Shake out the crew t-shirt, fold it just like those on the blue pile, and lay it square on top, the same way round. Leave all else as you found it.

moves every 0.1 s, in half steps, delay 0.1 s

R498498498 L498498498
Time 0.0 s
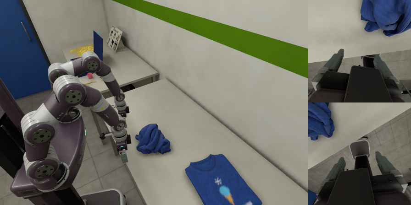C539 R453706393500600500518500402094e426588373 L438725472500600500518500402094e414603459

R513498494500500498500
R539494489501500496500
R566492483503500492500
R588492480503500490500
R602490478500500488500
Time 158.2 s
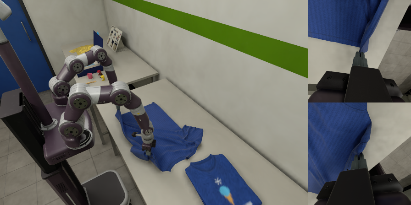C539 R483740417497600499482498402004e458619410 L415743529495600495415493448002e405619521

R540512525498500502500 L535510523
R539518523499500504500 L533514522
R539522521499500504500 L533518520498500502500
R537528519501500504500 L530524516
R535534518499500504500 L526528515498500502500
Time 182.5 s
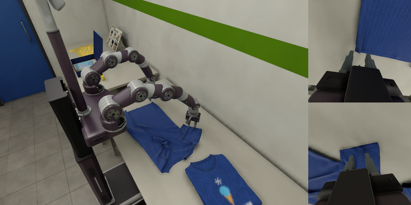C539 R559751484505599515594500465034e508647451 L484751565500600500415500448038e453632543

R500550502 L499548496
R500534502 L500534498
R500514500 L500516498
R498504498500500500497
R498502498500500500490
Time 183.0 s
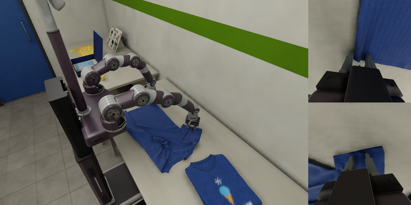C539 R560760484506599515594500465034e508660452 L484760564500600500415500448038e454643543

hold
R496500499500500500509
hold
hold
hold
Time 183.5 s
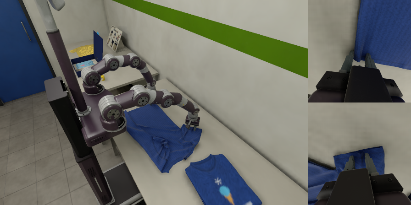C539 R560760484506599514594500465033e508660452 L484760564500600500415500448038e454643543

R498500498502500500497 L498498500500500500497
hold
R498500498500500500497 L500498500500500500497
L500500498
R496500499500500500497 L500500498500500500497
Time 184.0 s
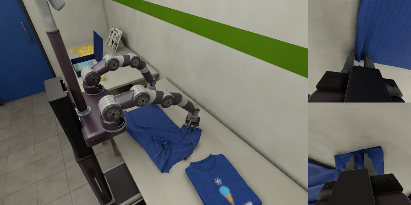C539 R560760484506599515594500465027e508660452 L484760564500600500415500448032e454643544

hold
R498500498500500500497 L498498500500500498497
hold
R498500500500500500497 L498498500500500500497
hold
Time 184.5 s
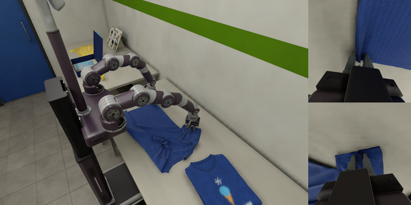C539 R560760484506599515594500465019e508660452 L484760564500600500415500448023e454643544

R498500498500500500497 L500500498500500500497
hold
R496500499500500500497 L500498498500500500497
hold
R498500498500500500497 L498498500500500500497
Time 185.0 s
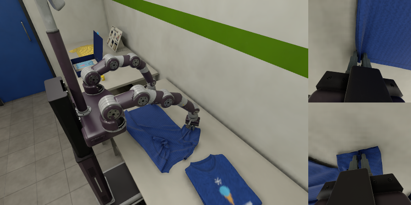C539 R560760484506599514594500465013e508660452 L484760564500600500415500448017e454643544

hold
R498500498500500500497 L498500500500500500497
hold
R498500498502500500497 L500498498500500498497
hold
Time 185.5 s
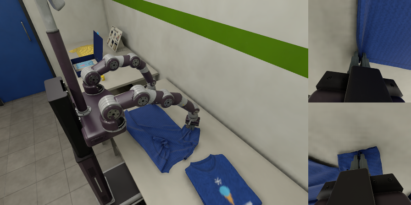C539 R560760484506599514594500465004e508660452 L484760564500600500415500448007e454643544

R498500498500500500500 L498500500500498500497
L498500500
hold
R498500498500500500507
hold
L500498498502500500507
hold
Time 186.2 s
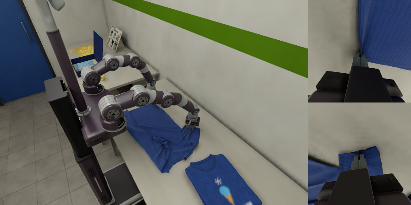C539 R560760484506599515594500465004e508660452 L484760564500600500415500447004e454643544

hold
hold
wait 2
R498494500504500497490 L500492502500500498490
R501486504510500497500 L503486506501500496500
R503484510513502494500 L508486513503500494500
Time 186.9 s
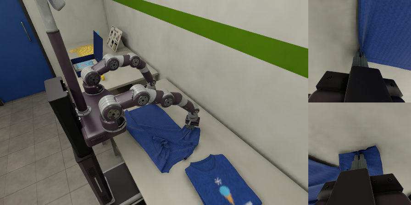C539 R560759485507598516594499465003e508659452 L484760564501600500415501447004e454642544

R506486513515504494500 L515488520505500493500
R508490517515504494500 L522492527505500493500
R511492519513504494500 L524496529505500493500
R511492521512504496500 L526496531505500493500
R511492519512504496500 L522496527503500496500
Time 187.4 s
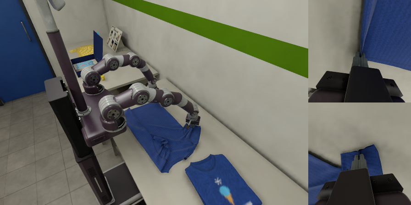C539 R563757489512595528592499462003e507657450 L489758571506600504415508448004e454642545

R506494513510502497500 L517496522503500496500
R503496508506502497500 L512496515
R501496504
L500498502
hold
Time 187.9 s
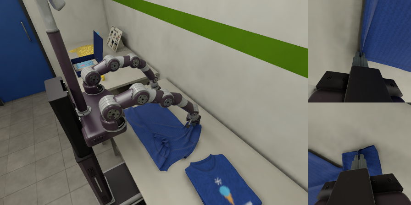C539 R564756492514593533592500460003e507658450 L493757575509599506415510448004e453645546

hold
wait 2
R492480497500506500500 L496486499502500498500
R487462494500512500500 L494476497
R480444487500518500500 L487466494503500496500
R469436482500522500500 L481462490503500496500
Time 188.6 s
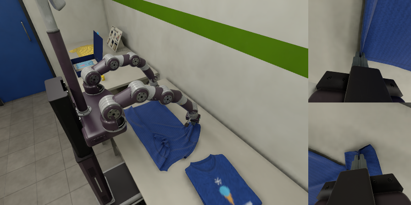C539 R563752491517593532589500455003e507653450 L492755575510599507415512448004e453642546

R461434477500526500500 L476460489503500496500
R454442472500526500500 L472464488505500493500
R447448469500526502500 L470468484505500493500
R443454467500526502500 L467470482507500493500
R441460466500524502500 L465474480507500491500
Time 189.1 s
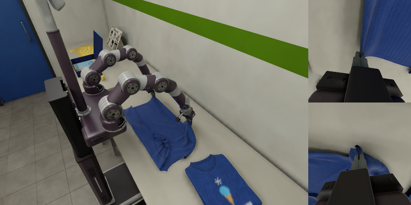C539 R552737484524593528576500436003e500631449 L486745572516598512416520449004e450629545

R439468464500522500500 L465478478507500491500
R434474462500522500500 L461480479507500491500
R430478463498522500500 L459482477507500491500
R430488461498522502500 L456490476507500491500
R432498457500524502500 L457498478509500491500
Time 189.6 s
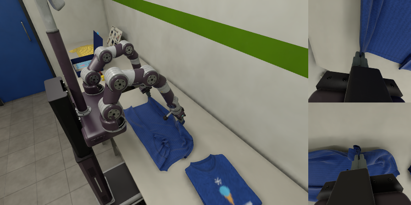C539 R536729475530593523562499421003e487618445 L476740566524595518418530450004e446620542

R434512456500524500500 L457506478511500488500
R436520458500524500500 L456510476511500488500
R441526464500522500500 L461514477511500488500
R447530467498522500500e473514496 L465516478509500489500
R449536468500524500500e491514507 L465522480509500489500
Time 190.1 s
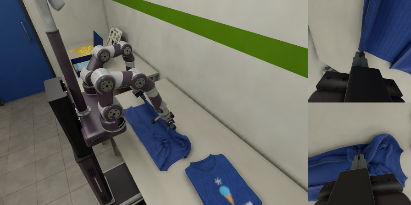C539 R520734465534593516544500410003e473618439 L465743560533591526422542454004e443621542

R448544471500528500500e502518518 L463528481511500488500
R452554474500532500500e510530527 L465534480511500488500
R456560476500534500500 L470536484511498488500
R467556480502528500500 L476534487509500491500
R480544487502520500500e522534531 L485526492507500493500
